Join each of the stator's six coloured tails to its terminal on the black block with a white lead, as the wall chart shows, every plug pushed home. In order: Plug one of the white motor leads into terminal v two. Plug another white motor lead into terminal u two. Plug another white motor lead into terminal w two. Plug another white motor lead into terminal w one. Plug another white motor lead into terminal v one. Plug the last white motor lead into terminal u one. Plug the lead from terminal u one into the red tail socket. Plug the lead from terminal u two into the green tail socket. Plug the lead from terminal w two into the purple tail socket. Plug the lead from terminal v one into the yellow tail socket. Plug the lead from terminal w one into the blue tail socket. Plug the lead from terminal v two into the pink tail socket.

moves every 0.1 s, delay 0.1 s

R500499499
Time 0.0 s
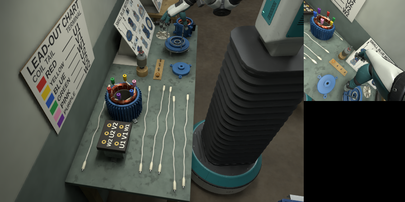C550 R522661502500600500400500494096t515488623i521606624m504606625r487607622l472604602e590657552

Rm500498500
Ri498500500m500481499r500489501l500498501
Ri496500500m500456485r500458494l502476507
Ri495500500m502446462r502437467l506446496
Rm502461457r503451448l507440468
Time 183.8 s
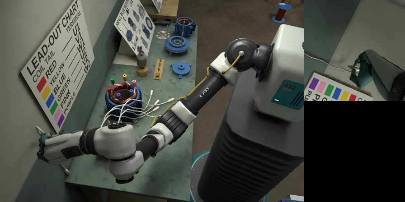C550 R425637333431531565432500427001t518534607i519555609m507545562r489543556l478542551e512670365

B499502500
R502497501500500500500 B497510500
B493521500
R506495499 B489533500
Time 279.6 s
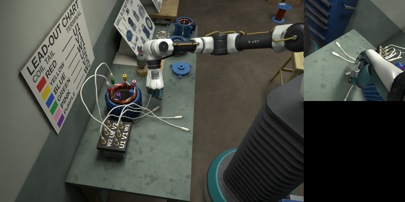C550 R504707431506600496504495400013t518527607i517567608m507543574r490540566l479539559e574663472

R499526494500491508500
R492525495500495505500
R489521495
R491517495
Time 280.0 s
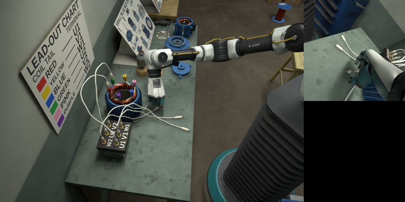C550 R503717429497600496516496401013t518527607i517567608m507543574r490540566l479539559e575669468

R494511496
R497507498
R499502499
hold
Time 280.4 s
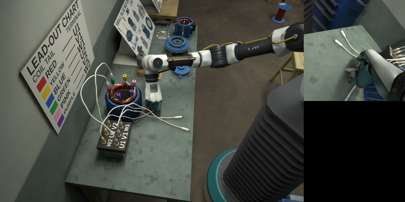C550 R500723428497600496516496401013t518527607i517567608m507543574r490540566l479539559e573671461

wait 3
R501498500
hold
R500498500
R501498500
hold
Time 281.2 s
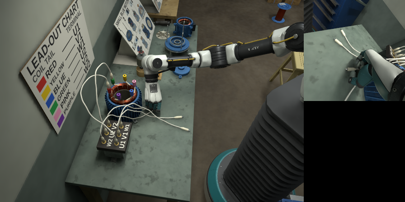C550 R499723428497600496516497401013t518527607i517567608m507543574r490540566l479539559e572671460

hold
R501500500
R501503500500499500500
R500505499
R500506499
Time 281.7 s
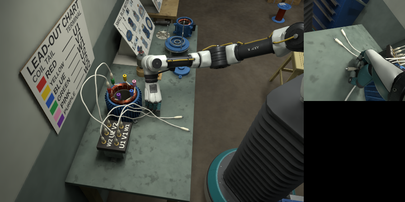C550 R499724428497600496516496401013t518527607i517567608m507543574r490540566l479539559e572671459

R501506500
R501505500
R501504500
R501503499
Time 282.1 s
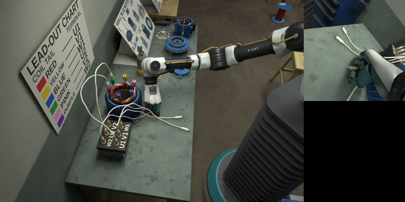C550 R499727428497600496517496402013t518527607i517567608m507543574r490540566l479539559e572672457

R502502499
R502500500
hold
hold
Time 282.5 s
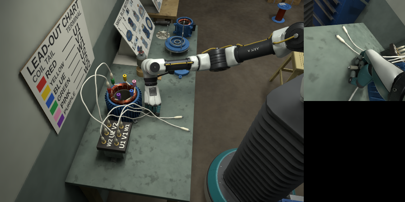C550 R499729428497600496517496402013t517527606i517567608m507543574r490540566l479539559e571672457

Rt500505500i500495500
hold
Ri500495500
Ri500495500
Ri500495500
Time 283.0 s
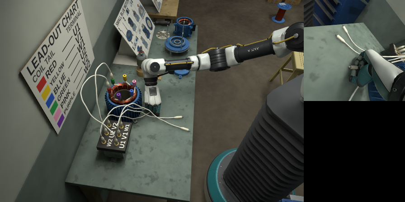C550 R499729428497600496517497401007t517531606i518563608m507543574r490540566l479539559e571672457

Rt500502500i500495500
Rt500499499i500499499
Rt501502498i501498498m500500498r500500498l500501499
Rm500500497r500500497l500500497
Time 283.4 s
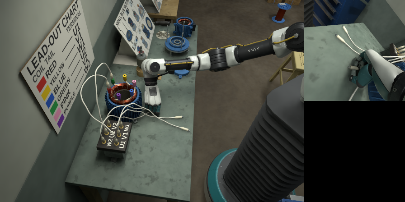C550 R499729428497600496517496401003t517532606i518558608m507543574r490540566l479539559e571672457

Rt500504499i500497499m500500497r500500497l501500497
Rm500500497r500500497l501500497
Ri500497499m500500497r500500497
Ri500496499m500500497r500500497l500500498
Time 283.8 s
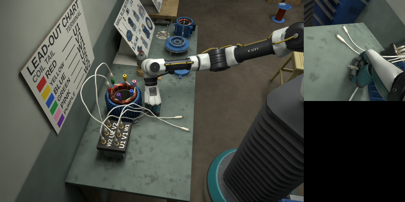C550 R499729428497600496517496401002t518534605i518558607m507543570r490540562l479539556e572672457

Rt500503499m500500497r500501497l500501498
R504499500m500500497
R506499500501500498500l500501499
R509499501501500495500i501496498m500501498r500501499l500501499
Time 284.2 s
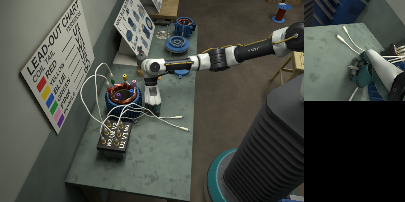C550 R499729428497600496517496401001t517534606i518557608m507544566r490541559l479540553e572673457

R510499501501499492500
R511498501502499490500
R510498501502499489500
R509498501502500489500
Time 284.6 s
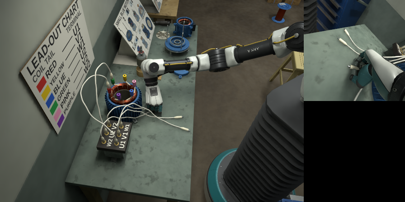C550 R502729429506600498517497402002t517534606i519557607m507545565r490541558l479541552e570672455

R508498500502500490500
R507498500502500492500
R506498500501500494500
R504496500
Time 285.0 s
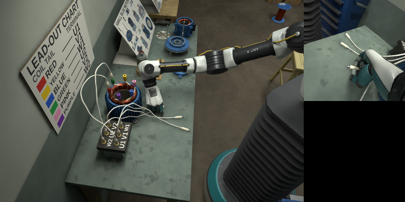C550 R506729429520598500517497402001t517534606i519557607m507545564r490541558l479541552e567670450

R503493499
R502490499
R502489499
R501488499
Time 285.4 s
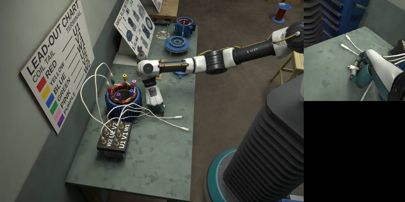C550 R506727429523597500517496402001t517534606i519557607m507545564r490541558l479541552e566670450

R501488500
R501487500
R502488500
hold
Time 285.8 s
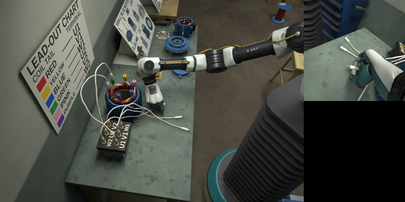C550 R506723429523597500517496402001t517534606i519557607m507545564r490541558l479541552e566669451

R503496500
hold
hold
hold
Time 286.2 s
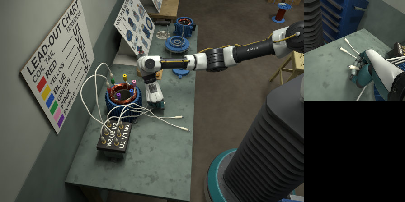C550 R506722429523597500517496402001t517534606i519557607m507545564r490541558l479541552e567669453

R501495500500499502500t502506497i501494497m500500501
R500491500500497503500t502511494i502489494r500501500
R500485502499495506500t502513493i502488493m500500499r500501499
R499480503499493508500t501513494i502487493r500501498l500501499
R499476504499492510500t501513494
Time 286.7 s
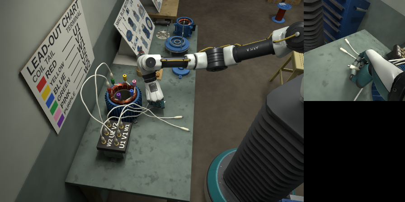C550 R506719430519598501521497402000t518535605i520556607m507545565r490542558l479541552e567669454

R499474502499491510500m500500499
R499471502499491511500
R499469502500492511500
R500467502500494510500
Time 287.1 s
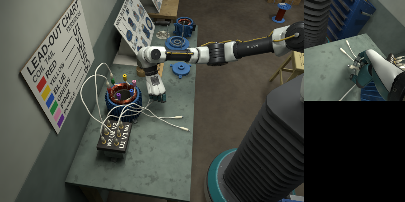C550 R504710431504600501532499405000t518535606i520556608m507545563r490543556l478542551e569667461

R499465503501496509500
R499465504501498509500
R498466503501499508500
R497466503502500508500
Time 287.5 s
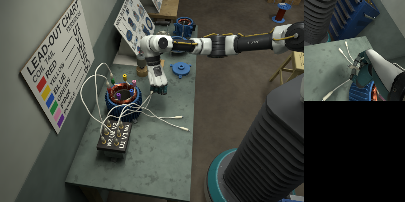C550 R503697432491600502538505408000t518535606i520556608m507545563r490543556l478542551e570662468

R496466503502500508500
R495465502502499509500
R494465500502498509500
R494465499502498509500
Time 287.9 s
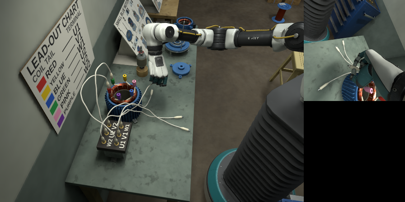C550 R500684434480598505538512408000t518535606i520556608m507545563r490543556l478542551e570655474

R494466498501498509500
R493466498501498510500
R492468496500498511500
R492473495499499510500t503513493i501487492
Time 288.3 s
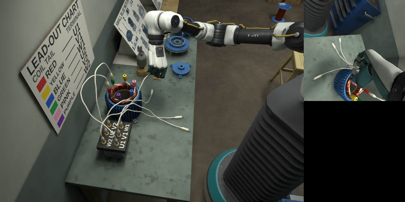C550 R497671433467594506538519410000t518535606i520556608m507545563r490543556l478542551e569651474

R492477495499500509500
R493483496499501507500
R495487498
R499493499499500502500
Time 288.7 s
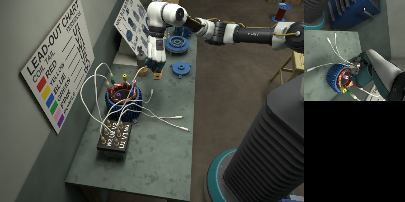C550 R493662432456590504536522409000t520535606i519556608m507545563r490543556l478542551e567649474

hold
hold
hold
R500496499500500501500
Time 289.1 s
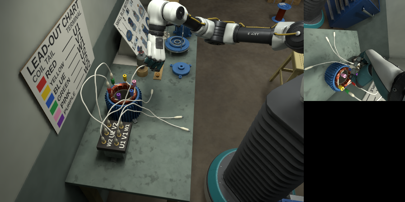C550 R492661432454589504536522409000t520535606i519556608m507545563r490543556l478542551e567648474

R499493499
R498489499500500503500
R497485499499500504500
R496481500499501506500
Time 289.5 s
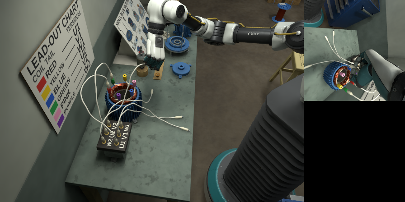C550 R491658431452588504535523409000t520535606i519556608m507545563r490543556l478542551e567648473

R494478499498501507500
R493476498497501508500
R492477496497501509500
R489478495496501510500
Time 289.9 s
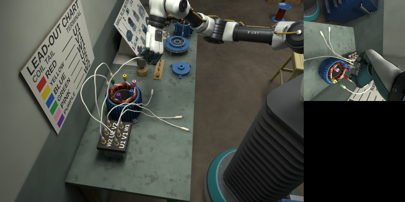C550 R488650431444583501532523408000t520535606i519556608m507545563r490543556l478542551e566646474

R487479493495501510500
R486480492494501511500
R484482492494502511500
R483484493494502511500
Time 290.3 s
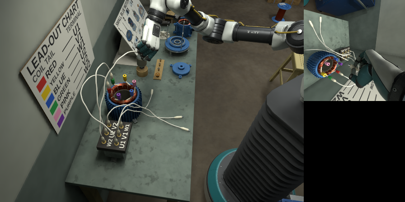C550 R481642428433574497527521406000t520535606i519556608m507545563r490543556l478542551e565645473

R482486492493502512500t500513494
R481489491493502512500
R480491490493502512500
R478494489492502512500
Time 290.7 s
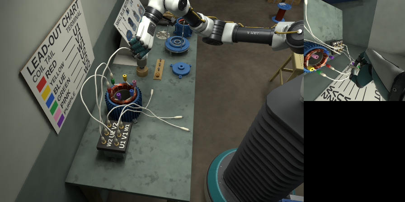C550 R473637425423563493522516404000t519535606i519556608m507545563r490543556l478542551e564646471

R477496488492502512500
R478501488493502511500
R479504488494502511500
R481508488494502511500
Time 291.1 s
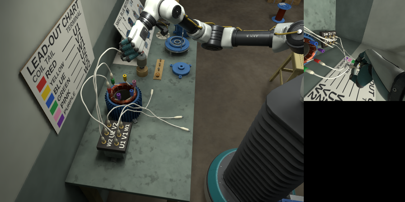C550 R463637421414550489517509402000t519535606i519556608m507545563r490543556l478542551e563650467

R483512488494503510500
R486516488495503509500
R489520488496502509500
R493522490497502509500
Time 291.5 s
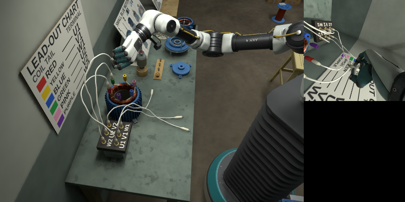C550 R456642416408537489513503401000t519535606i519556608m507545563r490543556l478542551e564656463

R497524492497502508500
R501525494498501507500
R503527495499501507500
R505526496499501507500
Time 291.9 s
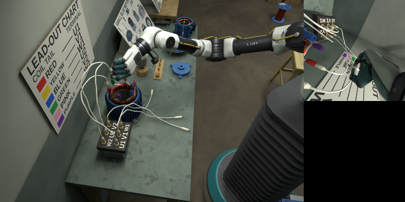C550 R454652413404527490511501401000t519535606i519556608m507545563r490543556l478542551e568663463

R507526496499502506500
R508524497499502505500
R508522498499501505500
R507518499499501504500
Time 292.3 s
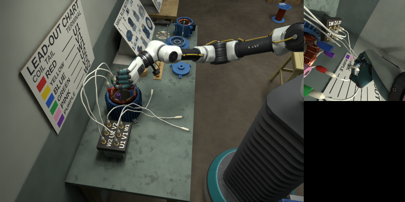C550 R456663412402520492508501400000t519535606i519556608m507545563r490543556l478542551e573669464

R506513499500501503500
R505508499500501502500
R504504500
R503501500500500501500
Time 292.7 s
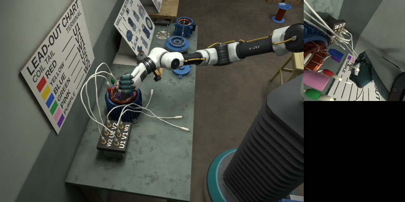C550 R458668412402516493507500400000t519535606i519556608m507545563r490543556l478542551e577672465

hold
hold
R501499499
R501500499499499500500
R501502499498498501500
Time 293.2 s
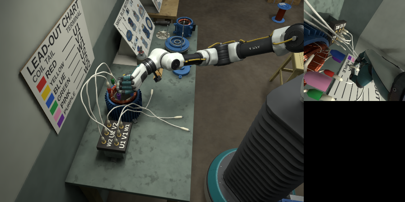C550 R458669412401515493507501400000t519535606i519556608m507545563r490543556l478542551e577672466

R501503500498498501500
R501505500497497501500
R500505499497497501500
R500505499497497501500
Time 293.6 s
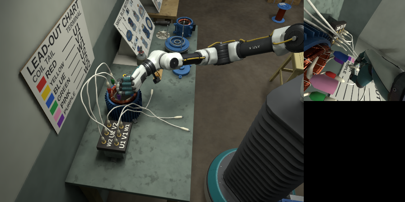C550 R457671412402514489510497401000t519535606i519556608m507545563r490543556l478542551e577672466

R501504499498498501500
R502502499
R502501499499499500500
hold
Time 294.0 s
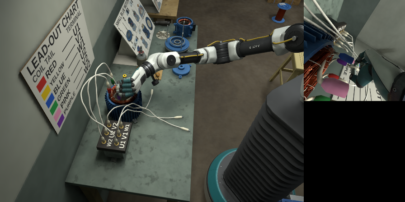C550 R457673412402512486513495401000t519535606i519556608m507545563r490543556l478542551e577671467

hold
hold
hold
Rt500512494i503487491
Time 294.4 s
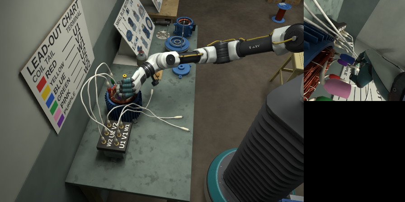C550 R457674412402513486514494401000t519535606i519556608m507545563r490543556l478542551e577671467

R502497499
hold
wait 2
Rt501516491i504484488
R501499498t501517490i504483487
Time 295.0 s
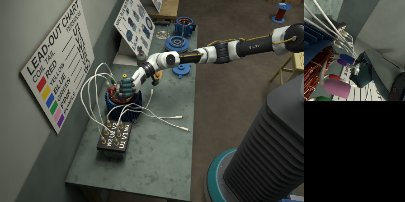C550 R457674412402512486514494401000t519535606i519556608m507545563r490543556l478542551e577671467

R501500498
R501501498
R502502499
R502503499
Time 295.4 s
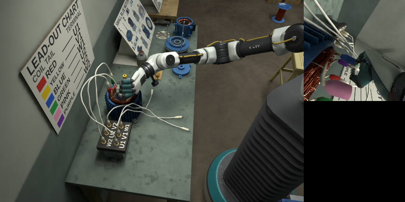C550 R457674412402512486514494401000t518536606i519556608m507545563r490543556l478542551e577671467

R502503499
R501503499
R501504499500500500500
R501504500
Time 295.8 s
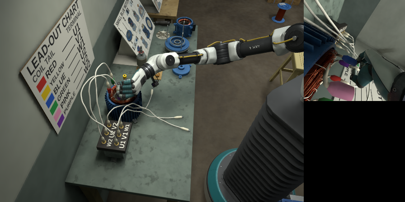C550 R457675412402512485514494401000t517536606i519556607m507545563r490543556l478542551e577671466

hold
hold
hold
R501503500t504519489i505480485
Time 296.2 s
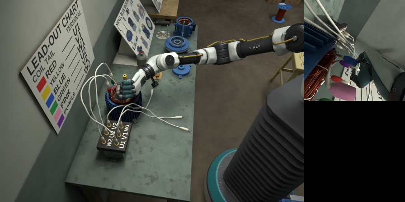C550 R457676412402512485514494401000t517536606i519556607m507545563r490543556l478542551e577671466

R501504500t504520488i505480484
R501506500
R501507500
R501508500
